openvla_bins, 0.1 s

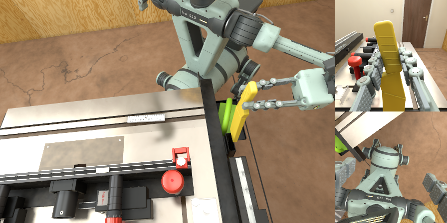R -110 -309 598, 12 50 86, -74 -53 42, 116. L 192 -35 499, -99 11 10, -8 -95 31, 29. Camera 723, -12 -50 -86

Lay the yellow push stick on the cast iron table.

128 128 128 128 128 128 255 126 127 126 128 132 126 1
